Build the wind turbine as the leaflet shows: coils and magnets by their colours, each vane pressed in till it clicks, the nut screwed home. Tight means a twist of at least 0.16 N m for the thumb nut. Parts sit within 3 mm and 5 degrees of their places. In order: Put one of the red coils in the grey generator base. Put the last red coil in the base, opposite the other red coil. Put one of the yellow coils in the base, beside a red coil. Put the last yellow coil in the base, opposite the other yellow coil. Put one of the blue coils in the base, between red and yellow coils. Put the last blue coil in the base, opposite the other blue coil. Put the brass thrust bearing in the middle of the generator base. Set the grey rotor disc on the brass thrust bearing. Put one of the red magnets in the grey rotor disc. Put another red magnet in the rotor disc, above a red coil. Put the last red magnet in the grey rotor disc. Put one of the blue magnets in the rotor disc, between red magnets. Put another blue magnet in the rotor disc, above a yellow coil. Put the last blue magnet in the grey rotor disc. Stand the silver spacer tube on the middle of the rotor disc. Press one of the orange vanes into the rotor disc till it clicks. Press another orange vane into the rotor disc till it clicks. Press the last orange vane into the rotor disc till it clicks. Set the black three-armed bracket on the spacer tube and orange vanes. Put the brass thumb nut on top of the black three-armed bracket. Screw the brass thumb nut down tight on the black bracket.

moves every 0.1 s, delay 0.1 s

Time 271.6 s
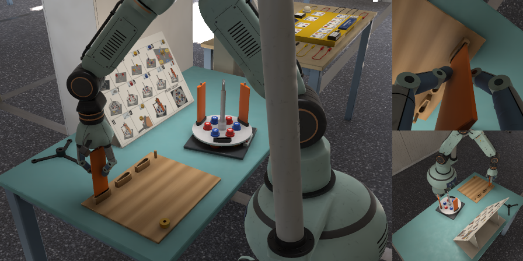C530 R442654464500600500415500552005t500485646i506505644m494505645e504532460

R519477511500505500500
R529485517500508500500m508486492
R533488520500510499500
R533489520500510499500t500517491i493489494
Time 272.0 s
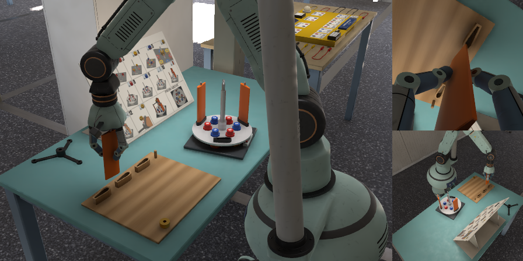C530 R452645469499600500420499560005t500484646i506505644m494505645e515525460

R534490521500509500500
R535491520500509500500i494489494m507485492
R533493518500510499500
R531495516500512499500
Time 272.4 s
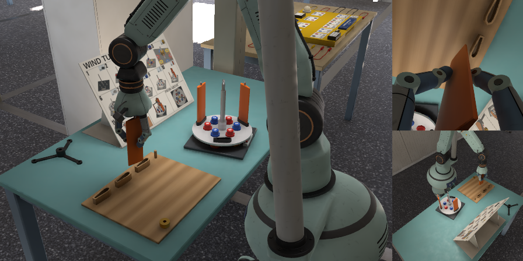C530 R467641478499600500429500571005t500484646i506505644m494505645e527519461

R531497516500514499500
R532498517499515499500i495489495m506485493
R534499518499516499500
R534499518500516499500
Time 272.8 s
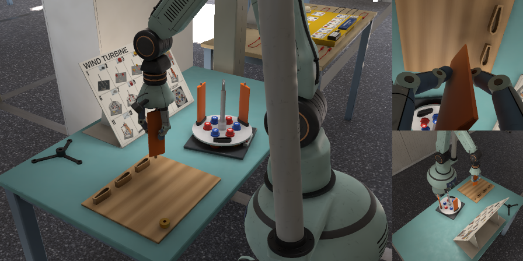C530 R481639486499600498446501584005t500484646i506505644m493505645e536516460

R535499518500516499500
R535498518499516499500
R535498518499516499500i496488495
R535499518499516498500
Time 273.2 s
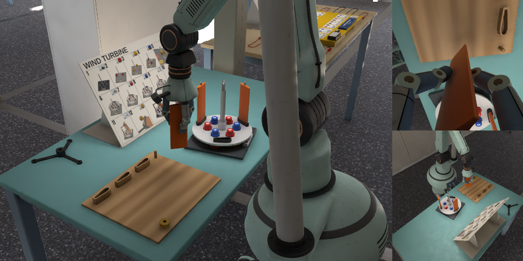C530 R496639494499600497468503595005t500484646i506504645m493505645e544514458

R534500518500516498500
R534500517500515499500
R530500518500514499500
R526501519500512499500
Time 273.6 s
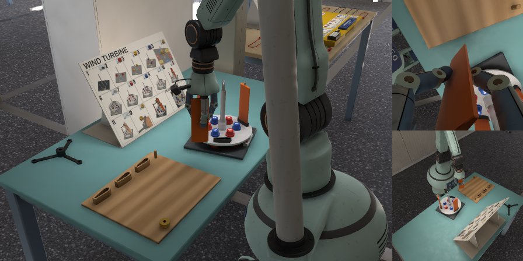C530 R511639501499600496491504600005t500484646i507504645m493505645e547514455

R524503524500507499500t500518490m505486493
R525505529
R523505531
R518506528
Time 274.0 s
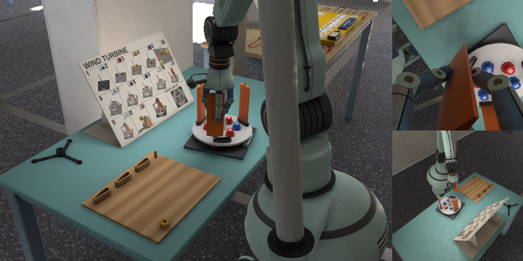C530 R522640512499600495501505600005t500484646i507504645m493505645e545514459

R514508522
R509510515
R505509508
R502507504
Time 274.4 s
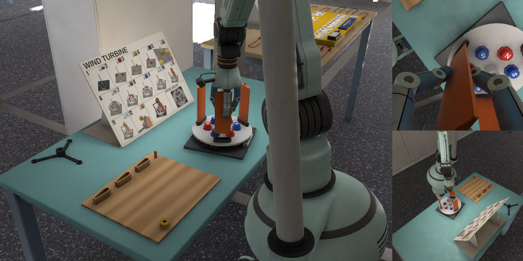C530 R527644521499600495500505600005t500484646i507504645m493505645e543516467

R500504501
hold
hold
hold
hold
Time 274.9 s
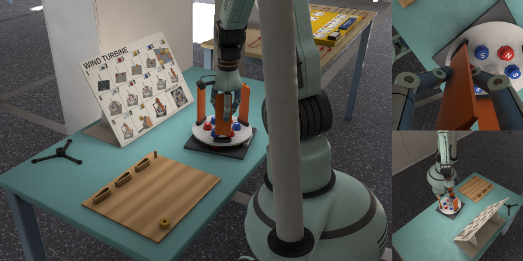C530 R527645521500600496500504600005t500484646i507504645m493505645e542517469

R500502500
R500503501
R500503501
R500503501500499501500
R500503500
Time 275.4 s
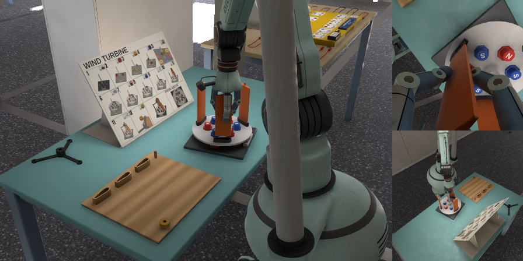C530 R527646521500600496500504600005t500484646i507504645m493505645e541517470

R500503500
R499504500
R499504500
R500504500
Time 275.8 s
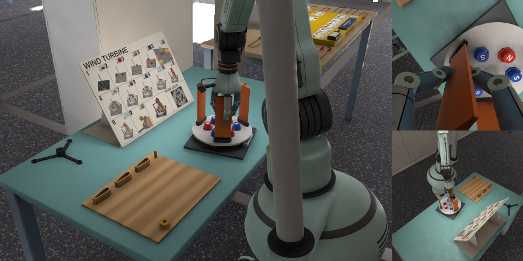C530 R527648521499600496499504600005t500484646i507504645m493505645e541517471

R500504500
R500503501
R500503500
R500503500
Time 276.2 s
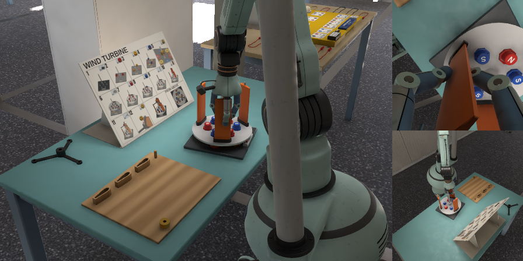C530 R527649522499600496499504600005t500484646i507504645m493505645e540518473

R500504500
R500504500
R500503500
R500503500
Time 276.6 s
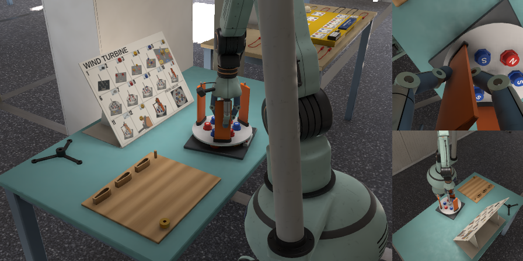C530 R527651522499600496499504600005t500484646i507504645m493505645e540518474

R500503500
R500503500
R500503500
hold
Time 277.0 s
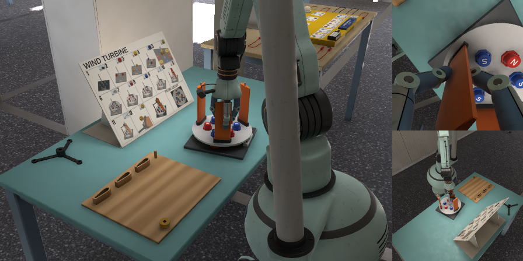C530 R527652521499600496499504600005t500484646i507504645m493504645e540519475

hold
R500500501
R500499501
R500498501
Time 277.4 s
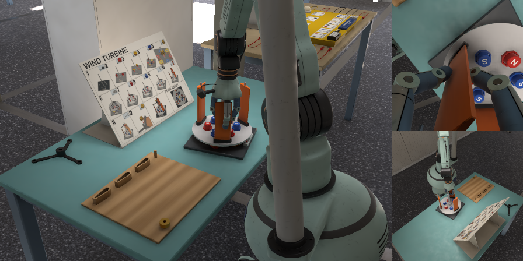C530 R527652522499600496499504600005t500484646i507504645m494504645e540519475

R500497500
R500497500
hold
hold
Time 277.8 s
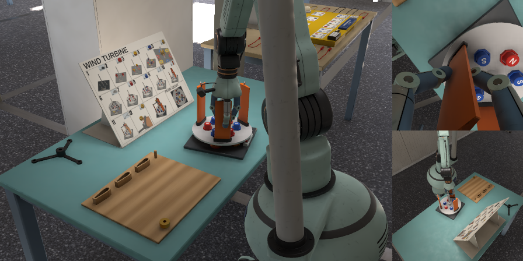C530 R527651522499600496499504600005t500484646i507504645m493504645e540519474

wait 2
R500501500t500510495i498495497m503495497
R500502499t500499500i499500500m501500500
Rt500498500i502501500m498501500
Rt500496500i504502500m496502500
Rt500490500i513507501m487506501
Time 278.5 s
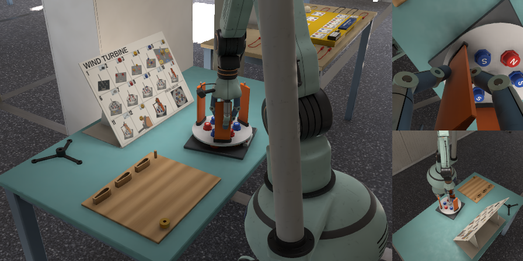C530 R527652521499600496499504600008t500482647i507505645m493506645e540519475

Rt500485500i519510501m480510501
Rt500492500i514508501m485508501
hold
R500499500t500498500i505503501m495503501
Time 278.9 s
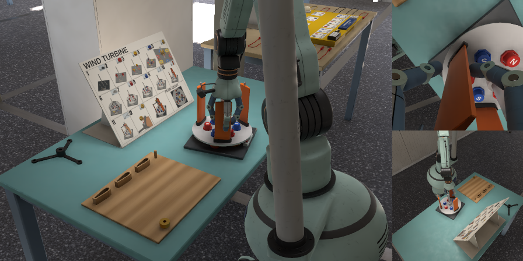C530 R527652521499600496499504600041t500468647i523513646m476514646e540519475

R500496500t500498500i504502501
R500491500
R500483500
R500474500
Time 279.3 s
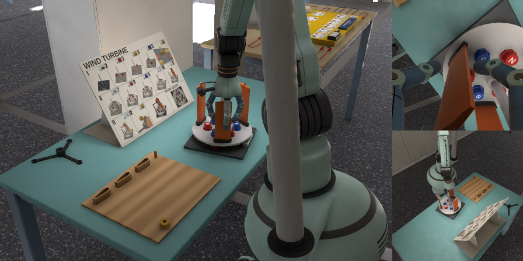C530 R527650521499600496499504600049t500467647i528516647m472516647e540518473

R500465500
R500459500
R499456500
R495457499
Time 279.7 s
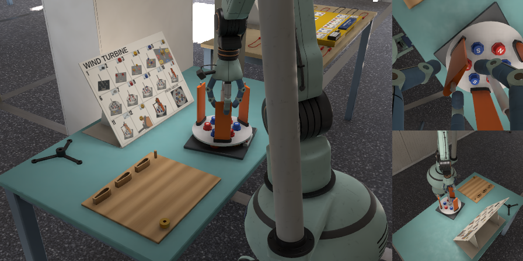C530 R527635521499600496499504600050t500467647i528516647m472516647e545515461

R480471495500498500500
R465487490500495500500
R456499488500494500500
R454504488500495500500
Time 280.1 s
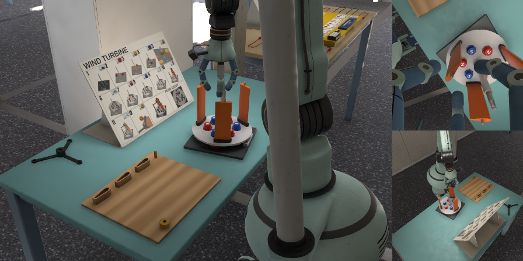C530 R519622519499600497496503600050t500467647i529516647m472516647e548513453

R453505487501495500500
R454505486501494501500
R454505487501494501500
R455506487500495501500
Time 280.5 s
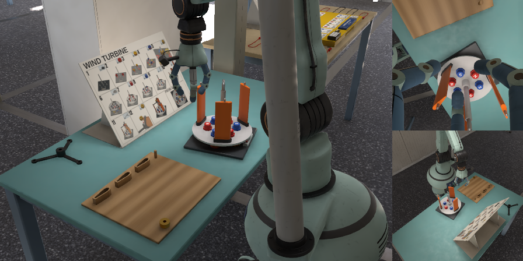C530 R499623514500600498488502599050t500467647i529516647m472516647e545514458

R455506487500495501500
R454506487501494501500
R455508489501494501500
R454510492500494501500
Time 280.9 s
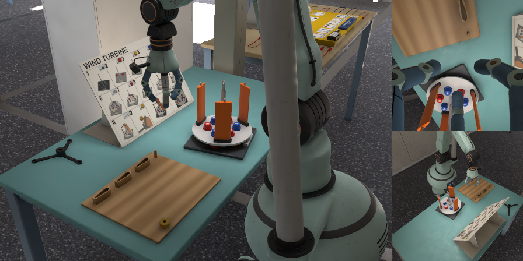C530 R480626508500600500480500598050t500467647i529516647m472516647e537517463

R454513496500493501500
R454516499500492501500
R455519502500492501500
R456520504500492501500
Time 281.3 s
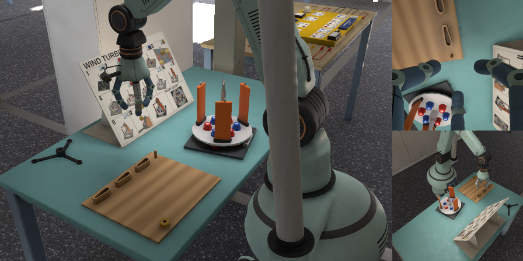C530 R460631506500600500469500595050t500467647i529516647m472516647e524522469

R457521506500492501500
R458521507500492501500
R458521507500492501500
R457521506500492501500
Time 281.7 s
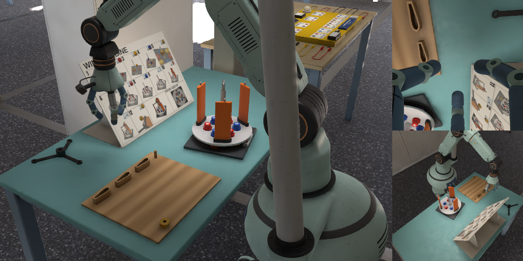C530 R441639508500600500459500591050t500467647i529516647m472516647e508533475

R457520506500492501500
R458520506500492501500
R458521506500491501500
R458522507500491501500
